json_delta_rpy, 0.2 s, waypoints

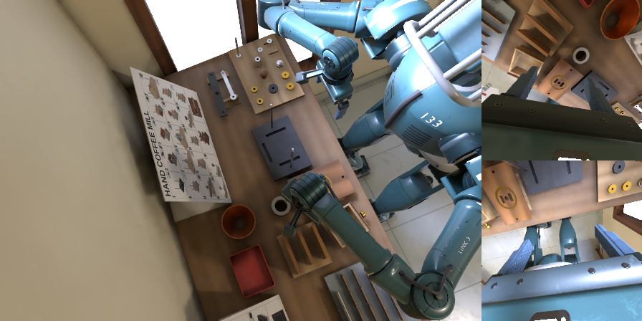R 251 -142 252, 0 0 -100, 0 -100 0, 110. L 440 108 225, 0 0 -100, 45 -90 0, 81. Base. Camera 576 260 1241, -3 -31 -95, -93 37 -9

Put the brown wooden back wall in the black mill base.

{"left": {"position": {"x": 8.3, "y": 10.1, "z": -9.1}, "rotation": {"roll": 0.0, "pitch": 0.0, "yaw": 7.7}, "grip": 0.72}, "base": {"forward": -0.2, "left": -0.2, "turn_left": 0.0}}
